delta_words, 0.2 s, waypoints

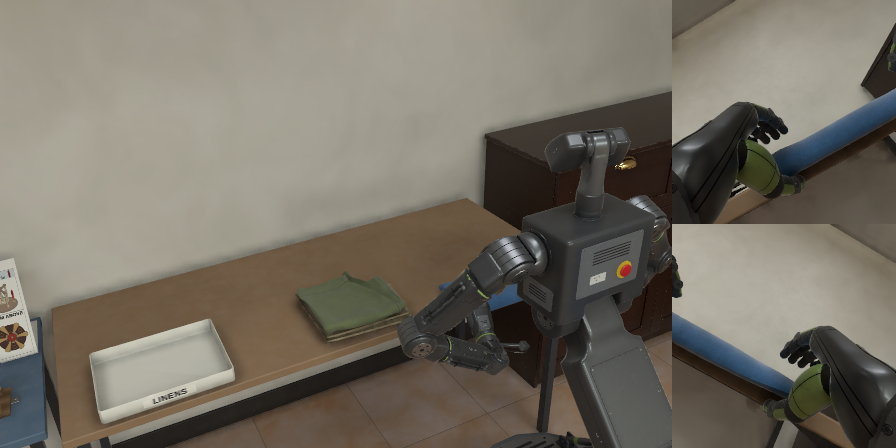R 554 1151 1732, -62 29 73, -18 -96 22, 60, tips 15 9 124, 21 84 125, 4 84 125, -13 85 122, -27 87 109. L 359 1150 1647, -15 29 95, 5 96 -29, 60, tips 15 -9 124, 21 -84 125, 4 -84 125, -13 -85 121, -28 -87 109. Base. Camera 1166, -3 45 89, 100 6 0

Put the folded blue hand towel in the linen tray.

R away 1 tipaway 4 cw 1 tipleft 3 close 1t500500500i500500500m500500500r500500500l500500500 L away 2 tipaway 5 ccw 1 tipleft 1 close 1t500500500i500500500m500500500r500501500l500500500 B500500500
